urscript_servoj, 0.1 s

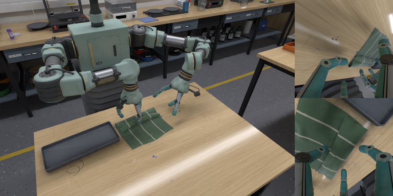R joints 94 14 -92 110 -122 106 58, 413 9 34, 2 1 -100, -100 -8 -2, 88, tips 0 -52 147, 45 26 146, -45 26 147. L joints 73 61 -71 118 -107 87 2, 430 202 31, 3 -47 -88, 89 -39 24, 111, tips 0 96 140, -2 2 139, -79 -46 143. Torso joints 285. Base. Camera 1013 -231 628, -70 37 -61, 47 88 0
servoj([1.6372, 0.2382, -1.6080, 1.9147, -2.1279, 1.8445, 1.0085]) # right
rq_move(98) # right
set_thumb([0.000, -0.052, 0.147]) # right
set_index([0.045, 0.026, 0.146]) # right
set_middle([-0.045, 0.026, 0.147]) # right
servoj([1.2708, 1.0608, -1.2364, 2.0598, -1.8634, 1.5236, 0.0379]) # left
rq_move(56) # left
set_thumb([0.000, 0.096, 0.140]) # left
set_index([-0.002, 0.002, 0.139]) # left
set_middle([-0.079, -0.046, 0.143]) # left
set_torso([0.285])
set_base([0.000, 0.000, 0.0000])

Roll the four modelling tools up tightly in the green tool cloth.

servoj([1.6222, 0.2372, -1.6204, 1.9309, -2.1526, 1.8341, 1.0308]) # right
rq_move(97) # right
set_index([-0.001, 0.001, 0.139]) # left
set_middle([-0.079, -0.046, 0.142]) # left
set_base([0.000, 0.000, -0.0002])
